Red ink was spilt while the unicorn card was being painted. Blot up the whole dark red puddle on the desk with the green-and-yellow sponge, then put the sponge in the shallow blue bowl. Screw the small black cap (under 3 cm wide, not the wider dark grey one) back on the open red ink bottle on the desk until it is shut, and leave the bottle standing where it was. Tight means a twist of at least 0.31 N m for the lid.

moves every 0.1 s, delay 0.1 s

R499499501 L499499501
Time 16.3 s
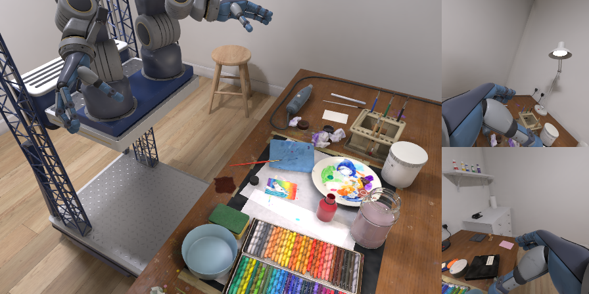C542 R443586372562564455440502420081t513490603i518589604m503590605r489590602e406519483 L526581463576534445440504420081t513510603i518411604m503411605r489410602e443516521

hold
Li501500500r500509501
Lm501500500r500536496
Li502500500m502500500r502554473
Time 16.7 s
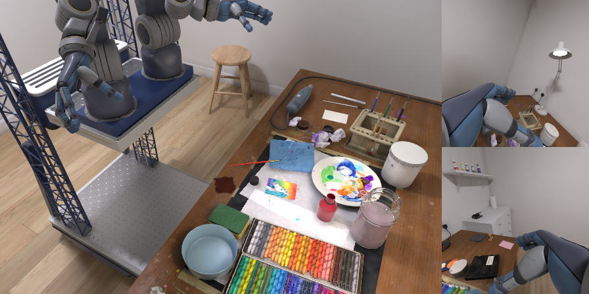C542 R443586372562565455440502420081t513490603i518589604m503590605r489590602e406519483 L526580463576534445440504420081t513510603i518411604m503411605r489416603e443516521

Lr502543457
Lr502520463
hold
Lr500501494
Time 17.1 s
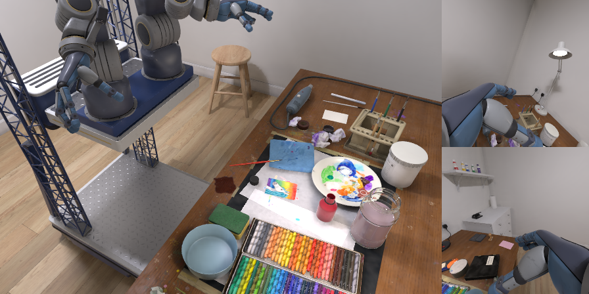C542 R443586372562565456440502420081t513490603i518589604m503590605r489590602e406519483 L526580463576534445440504420081t513510603i520411604m505411605r491467562e443516521

Lr500500496
Lr500499496
Ri501500500r500491501
Rm501500500r500464495
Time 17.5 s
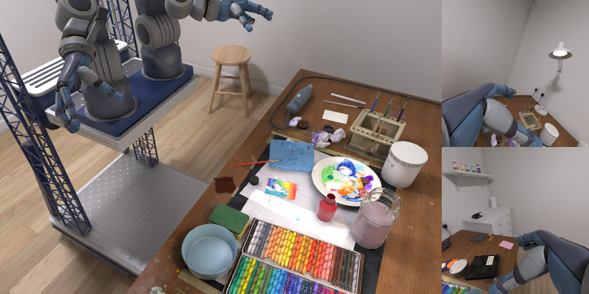C542 R443586372562565456440502420081t513490603i518589604m503590605r489590602e406519483 L526580463576534445440504420081t513511603i520411604m505411605r491467556e443516521

Ri502500500m502500500r502447473
Rr502457456
Rr502481464
Rr501496482
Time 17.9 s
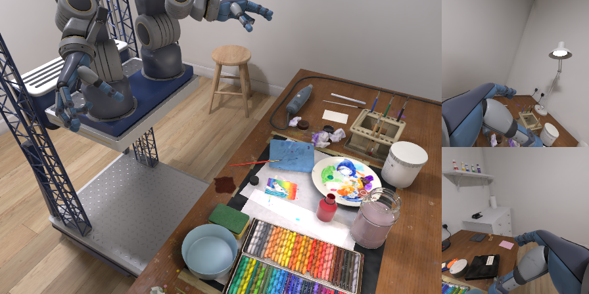C542 R443586372562565456440502420081t513490603i520589604m505590605r491534569e406519483 L526580463576534445440504420081t513511603i520411604m505411605r491466555e443516521

Rr500499494
Rt500501500i500499500m500499500r500500495
R505504499t500505501i500495501m500495500
R513511497501499501500t500505501i500495501r500501498
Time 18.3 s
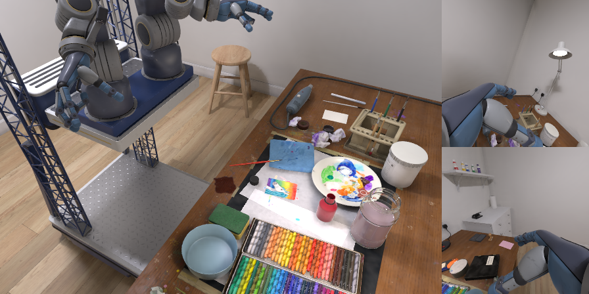C542 R443586372562564455440502420081t513490603i520588605m505589605r491533557e406519483 L526580463576534445440504420081t513511603i520411604m505411605r491466555e443516521

R522518494501499502500t500504501i500497501m500499500
R529524493501499503500t500507502i500496501m500499501r500500499
R534530494502498504500t500501500i500499500m500498500r501500500
R536533495502498504500r501500500
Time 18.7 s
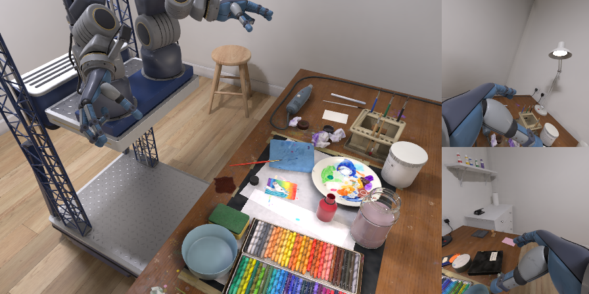C542 R453596369560568458441502419074t513497605i520582606m505586606r492534555e408517471 L526580463576534445440504420081t513511603i520411604m505411605r491466555e443516521

R536536496502498504500r500500501
R535538498502498504500r499500500
R533539500502498504500
R531540503502498504500
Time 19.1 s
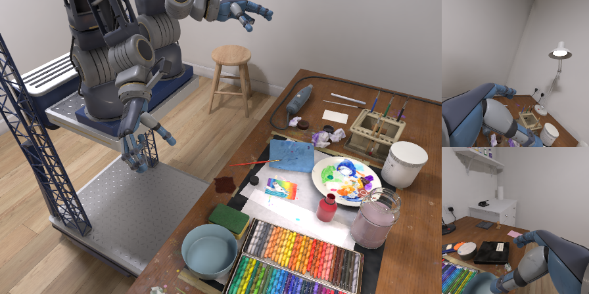C542 R469612367557573462444501417075t513495604i520583605m505583605r492534556e421517451 L526580463576534445440504420081t513511603i520411604m505411605r491466555e443516521

R529542505502499504500
R528543508502498504500
R525544510502498504500
R523544512503498504500
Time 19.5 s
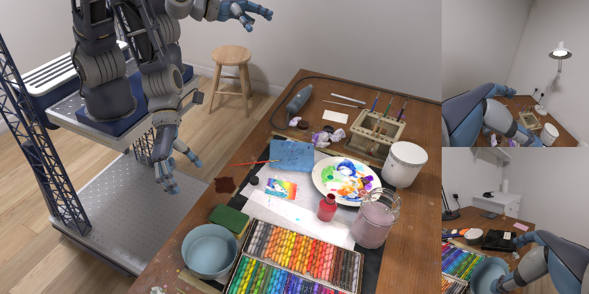C542 R483633370553578466446500416075t513495604i520583605m505583605r491534555e443526431 L526580463576534445440504420081t513511603i520411604m505411605r491466555e443516521

R520545514503498504500
R518545516502498504500e537531475
R516544517502498504500
R514541517502499504500
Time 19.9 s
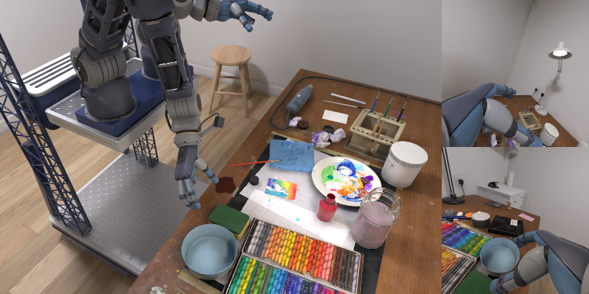C542 R491653377549582471449500414075t513495604i520583605m505583605r491534555e458538421 L526580463576534445440504420081t513511603i520411604m505411605r491466555e443516521

R510535516501499503500
R507528514501499502500
R504518509501499501500
R501507504
